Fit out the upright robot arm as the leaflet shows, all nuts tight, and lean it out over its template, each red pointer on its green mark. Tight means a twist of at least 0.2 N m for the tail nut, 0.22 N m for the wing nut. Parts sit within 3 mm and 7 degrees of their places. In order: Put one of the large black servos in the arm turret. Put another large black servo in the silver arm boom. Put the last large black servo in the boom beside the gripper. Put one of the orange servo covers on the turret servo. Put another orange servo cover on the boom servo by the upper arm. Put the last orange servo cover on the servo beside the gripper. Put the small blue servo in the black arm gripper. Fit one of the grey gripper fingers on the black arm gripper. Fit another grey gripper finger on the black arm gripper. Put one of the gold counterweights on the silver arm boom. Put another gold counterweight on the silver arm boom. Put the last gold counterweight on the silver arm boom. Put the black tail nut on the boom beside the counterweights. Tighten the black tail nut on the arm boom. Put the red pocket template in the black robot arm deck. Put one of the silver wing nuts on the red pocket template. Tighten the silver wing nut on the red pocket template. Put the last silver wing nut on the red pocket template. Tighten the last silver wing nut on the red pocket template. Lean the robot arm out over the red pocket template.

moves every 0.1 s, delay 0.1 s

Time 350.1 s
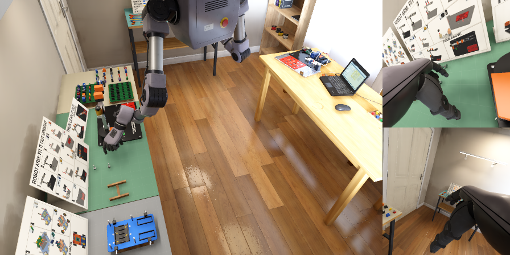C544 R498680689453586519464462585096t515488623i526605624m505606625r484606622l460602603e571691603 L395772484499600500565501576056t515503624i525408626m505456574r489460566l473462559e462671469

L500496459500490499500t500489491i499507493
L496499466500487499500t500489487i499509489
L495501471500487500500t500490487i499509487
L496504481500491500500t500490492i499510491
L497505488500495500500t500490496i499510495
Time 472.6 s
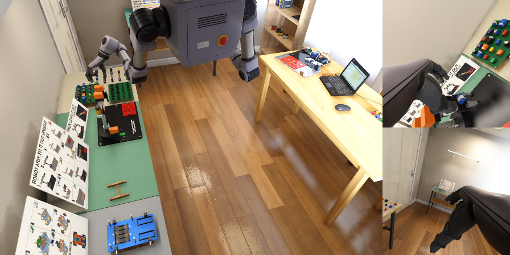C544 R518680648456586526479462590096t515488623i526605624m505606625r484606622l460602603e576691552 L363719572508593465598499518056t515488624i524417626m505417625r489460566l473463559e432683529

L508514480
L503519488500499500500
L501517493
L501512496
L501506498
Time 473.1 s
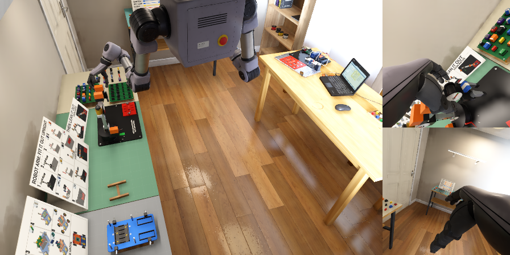C544 R518680648457586526479462590096t515488623i526605624m505606625r484606622l460602603e576691552 L367725563508594467597500524056t515488624i524418626m505417625r489460566l473463560e436688520

hold
L500500500
hold
Lt500499500i500502500m500502500
Lt500495500i500505500m500505500
hold
Lt500495500i500505500m500505500
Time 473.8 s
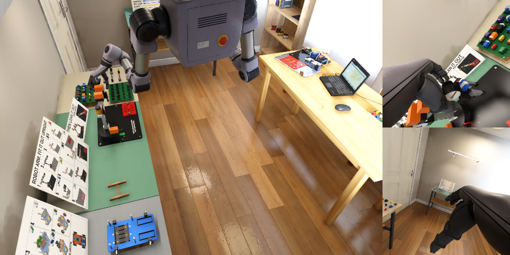C544 R518680648457586526479462590096t515488623i526605624m505606625r484606622l460602603e576691552 L367726562508594467597500524053t515487624i523420626m505419625r489460566l473463560e436688519

Lt500496500i499505500m500505500
Lt500496500i499505500m500505500
Lt500496500i499506500m500505500
Lt500496500i499506500m500505500
Lt500496500i499506500m500505500
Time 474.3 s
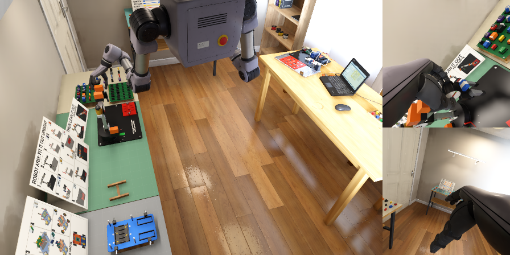C544 R518680648457586526479462590096t515488623i526605624m505606625r484606622l460602603e576691552 L367726562508594467597500524038t515481624i523428626m505427625r489460566l473463560e436688519

Lt500501500i500501500m500505500
Lt500492499i500506499m500503499r500500499l500500499
Lt502474493i499514496m500510496r500500497l500500498
Lt504459484i498522492m500517492l500500497
Lt505457481i498524491m500520491r500500497
L501499500t505456481i498525491m500521491r500500497l500500497
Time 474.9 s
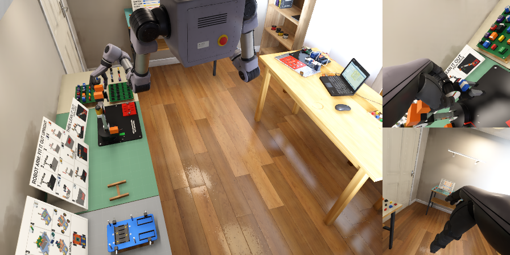C544 R518680648457586527479462590096t515488623i526605624m505606625r484606622l460602603e576691552 L367727562508594467597500523031t514477624i522431625m505431625r489460564l473463557e436688519

L504495500502502501500t506457481r500500497
L509491500504505501500r500500497l500500498
L513487500505508501500m500522490r500500497l500500498
L513486500506508501500t508462483i498526491m500522490l500499498
L513485499507508501500t509461483r500499497l500499498
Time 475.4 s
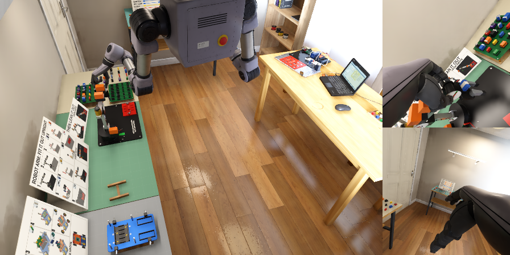C544 R518680648457586526479462590096t515488623i526605624m505606625r484606622l460602603e576691552 L371723562504596472599501515028t512474623i522431626m505431625r489460559l473463554e440690515

L512485498506508501500
L513485497506508500500
L513485497506508500500r500499499l500499499
L512485496506508500500
L513485494506508500500
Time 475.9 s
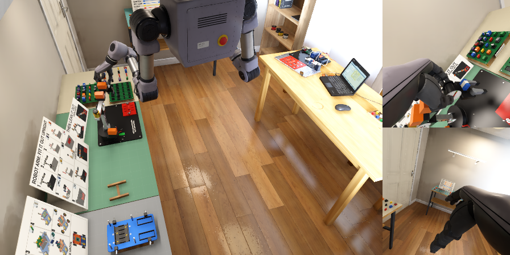C544 R518680648457586526479462590096t515488623i526605624m505606625r484606622l460602603e576691552 L377716562499599483600501500029t513474624i522431626m505431625r488458556l473461552e447692507

L513485494506508500500t509461482r500499499l500499499
L513487494506508499500
L512487493506508499500
L511486492506508499500
L511486491506508498500
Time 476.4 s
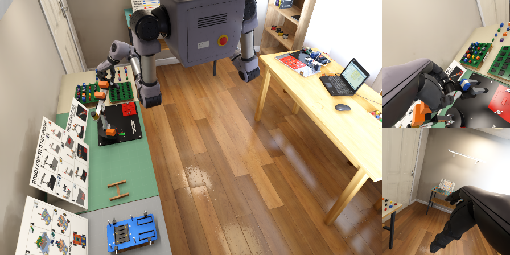C544 R518680648457586526479462590096t515488623i526605624m505606625r484606622l460602603e576691552 L383709559498600495599501484029t513475624i522431626m505431625r488457555l472460551e452694497

L509487491505507498500
L507489492504505498500t510460482m500523489
L505492494503504499500
L502495497502502499500
hold
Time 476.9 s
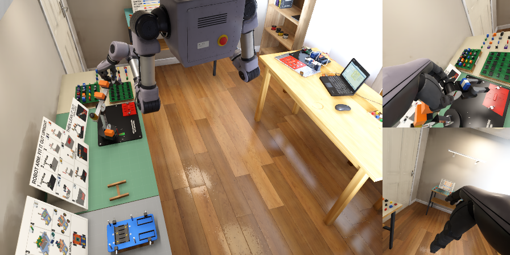C544 R518680648457586526479462590096t515488623i526605624m505606625r484606622l460602603e576691552 L387704555500600504596501472029t513475624i522431626m505431625r488457555l472460551e451693486

hold
L501499500
L500500500500500500500
hold
Lt511460482
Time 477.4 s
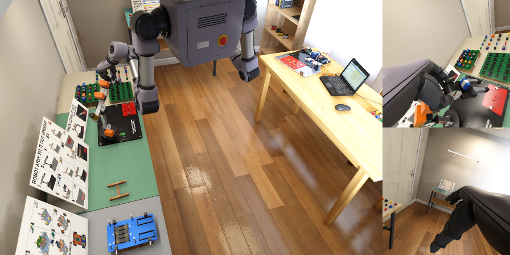C544 R518680648457586526479462590096t515488623i526605624m505606625r484606622l460602603e576691552 L387704555500600506596501471029t513475624i522431626m505431625r488457555l472460551e450693484

hold
L500500500500500500500
hold
hold
hold
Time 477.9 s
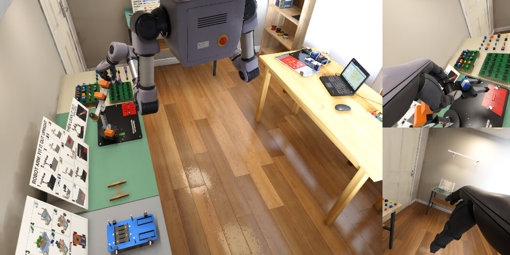C544 R518680648457586526479462590096t515488623i526605624m505606625r484606622l460602603e576691552 L387704555500600506595502470029t514475624i522431626m505431625r488457555l472460551e450693483

Lt510461483i498525491m500521490
Lt505480495i499512497m500510496
Lt500501500i500500501m500501500
Li500499500m500499500
hold
Lt501500499i500499499m500499499
Lt501501500i500499500m500499500
Lt501505500i500495500m500495500r500500501l500500501
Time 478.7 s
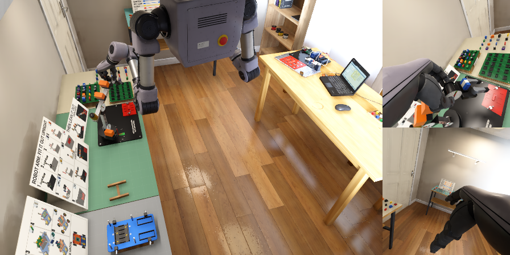C544 R518680648457586526479462590096t515488623i526605624m505606625r484606622l460602603e576691552 L387704555500600506596501471034t514478624i523429626m505429625r488457555l472460551e450693483

Lt501508500i501492499m500492500r500501505l500501504
Lt501509500i501491499m500490499l501502505
Li501495500m500494500r500501505l501502506
Lt500502500m500498500r500501505
Lr500501505l500500503
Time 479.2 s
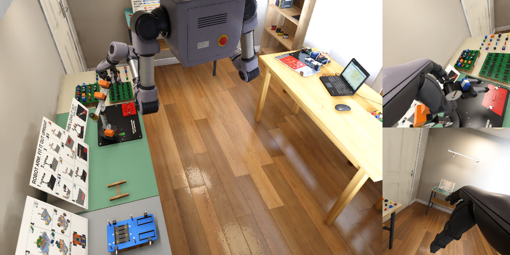C544 R518680648457586526479462590096t515488623i526605624m505606625r484606622l460602603e576691552 L387704555500600506596501471054t515487624i524419625m505419625r488459561l473462557e450693483

L500494500499499500500r500501504
L500485500498498500500l500500501
L495476499
L488469496499501500500
L474468492498499500500
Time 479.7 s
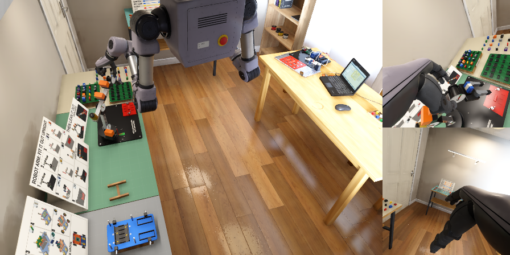C544 R519680648457586527479462590096t515488623i526605624m505606625r484606622l460602603e576691552 L386697554500600504596501473053t515487624i524419626m505419625r489460566l473462559e447693487

L459472489497496500500
L450489489497488501500
L451513492498478500500
L461533486500477500500
L471541472500484501500
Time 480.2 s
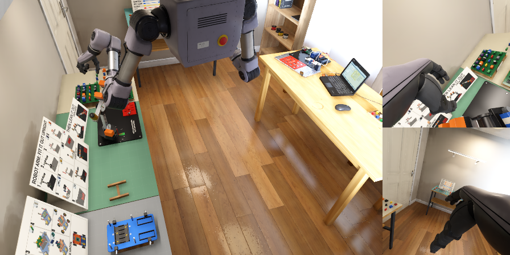C544 R518680648457586527479462590096t515488623i526605624m505606625r484606622l460602603e576691552 L364693549500600500600500494053t515487624i524419626m505419625r489460566l473462559e416683480

L479543459500491501500
L484541455500495500500
L487538453500497500500
L489535453
L489535452
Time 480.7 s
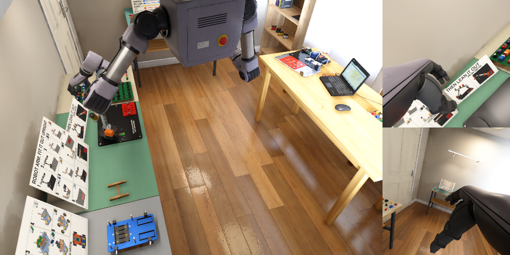C544 R518680648456586526479462590096t515488623i526605624m505606625r484606622l460602603e576691552 L354714527499600499600501507053t515487624i524419626m505419625r489460566l473462559e407665453

L489535452
L490536453501501500500
L490535453501503500500
L492536451500506500500
L494537451500509500500
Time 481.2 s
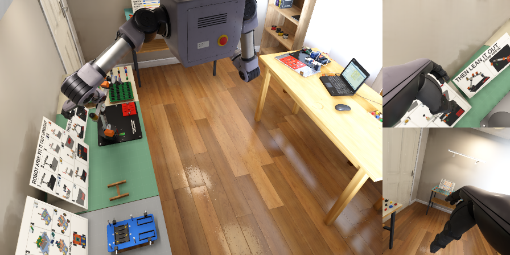C544 R518680648456586526479462590096t515488623i526605624m505606625r484606622l460602603e576691552 L349733502499600500600501504053t515487624i524419626m505419625r489460566l473462559e400641439

L503533462501514504500
L512524474502519510500
L522516487502520515500
L529502502504515522500
L531490517507507527500
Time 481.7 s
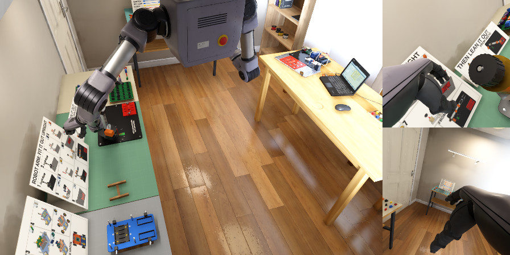C544 R518680648457586526479462590096t515488623i526605624m505606625r484606622l460602603e576691552 L353745487484599503596517476053t515487624i524419626m505419625r489460566l473462559e413645430

L528483522509503527500
L522483521508501523500
L513487515506500516500
L507491511505499510500
L503494506503500506500
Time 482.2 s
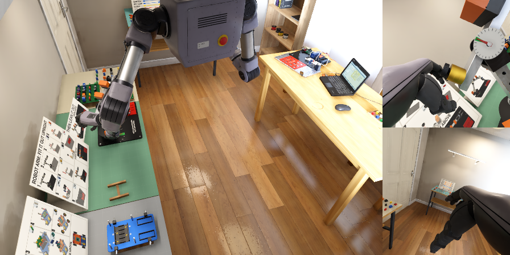C544 R518680648457586527479462590096t515488623i526605624m505606625r484606622l460602603e576691552 L364738496448584514581554476053t515487624i524419626m505419625r489460566l473462559e432656428

L502497504
L501499503501500501500
L500499502
L500499500500500501500
hold
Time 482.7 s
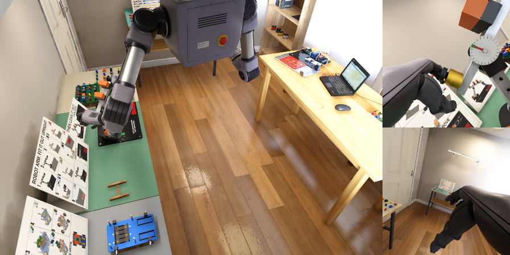C544 R518680648457586527479462590096t515488623i526605624m505606625r484606622l460602603e576691552 L364737497445582516579557478053t515487624i524419626m505419625r489460566l473462559e434658429

L500500500
hold
L500499502
L502496506
L503493511500499499500
L504492514
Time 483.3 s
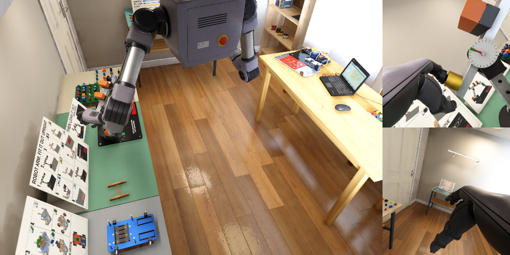C544 R518680648457586526479462590096t515488623i526605624m505606625r484606622l460602603e576691552 L365736499444582516578558477053t515487624i524419626m505419625r489460566l473462559e434659429

L505491515
L505490515
L505489517t502499501
L505489520t506496501
L506489522t509492501
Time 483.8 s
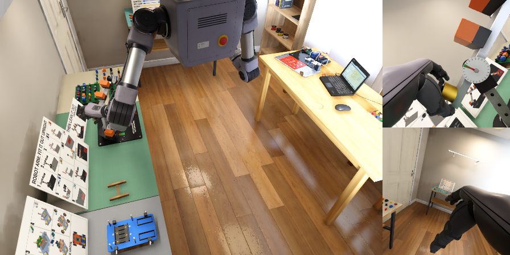C544 R518680648457586526479462590096t515488623i526605624m505606625r484606622l460602603e576691552 L367732505445582515579557477059t507493624i524419626m505419625r489460566l473462559e437661430

L506490522t511490501
L505492521t511490501
L504494521t511491501
L504495521t510491500
L503496521
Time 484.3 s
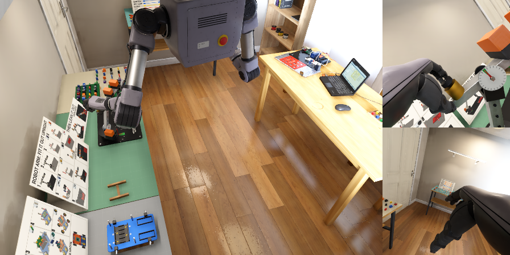C544 R518680648457586526479462590096t515488623i526605624m505606625r484606622l460602603e576691552 L370728515445582515579557477054t514488625i524419626m505419625r489460566l473462559e441666433

L503497520t507493499
L503498517
L503499512
L502499507t503497500
Lt500500501
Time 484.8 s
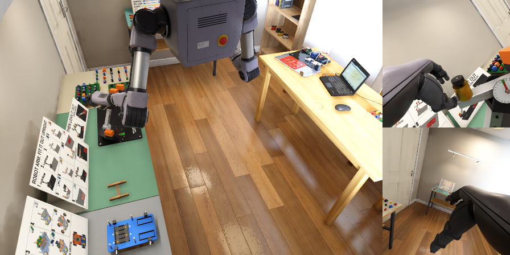C544 R518680648457586527479462590096t515488623i526605624m505606625r484606622l460602603e576691552 L371727522445582515579557478047t520482624i524419626m505419625r489460566l473462559e446672439

Lt499502501
Lt499503500
L499500499t498503500
L498499493t498504500
L499498486t498504500
L508498480t498507500i500496500m500496500
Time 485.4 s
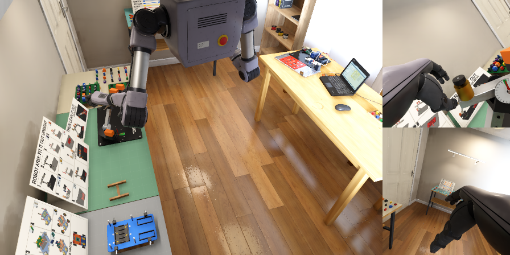C544 R518680648457586527479462590096t515488623i526605624m505606625r484606622l460602603e576691552 L371726521445582515579557478051t517485625i524419626m505419625r489460566l473462559e445672438

L521499480t498509500i501493500m500493500
L537502484t499511500i501490500m500490500
L545504491t499510500i501490500m500490500
L546508497
L540509502
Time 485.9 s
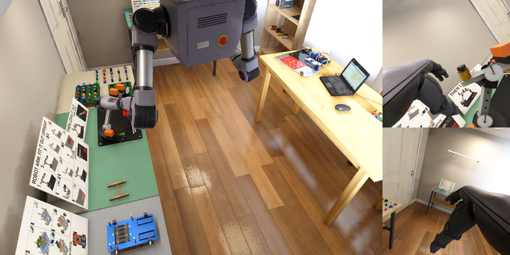C544 R518680648457586526479462590096t515488623i526605624m505606625r484606622l460602603e576691552 L387727513445582515579557478076t515498625i525408626m505408625r489460566l473462559e456666432

L534509506
L526507507
L517504506
L511502504
L506502502
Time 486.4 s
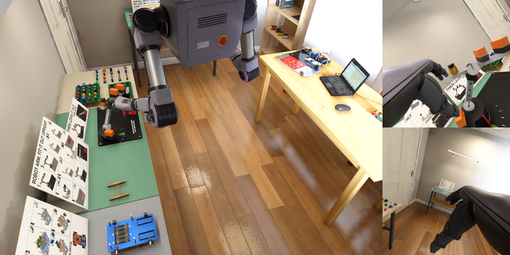C544 R518680648457586527479462590096t515488623i526605624m505606625r484606622l460602603e576691552 L402730516445582515579558478079t515500625i525406626m505406625r489460566l473462559e475668437

L503501500
L501500500
hold
hold
hold
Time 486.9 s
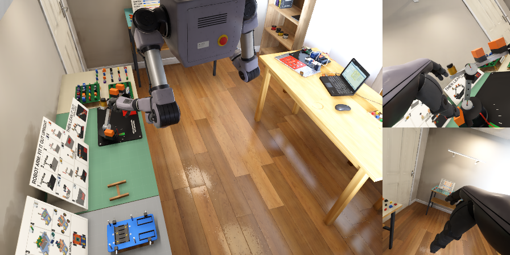C544 R518680648457586527479462590096t515488623i526605624m505606625r484606622l460602603e576691552 L403731516445582515579557478079t515500625i525406626m505406625r489460566l473462559e477668437

hold
hold
hold
hold
hold
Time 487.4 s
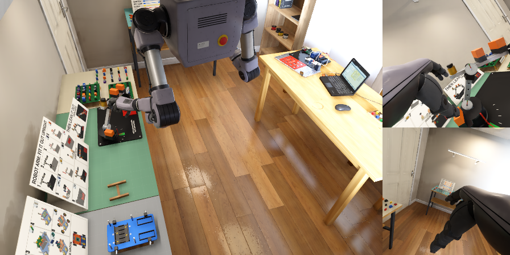C544 R518680648457586526479462590096t515488623i526605624m505606625r484606622l460602603e576691552 L403731516445582515579557478079t515500625i525406626m505406625r489460566l473462559e477668437

done
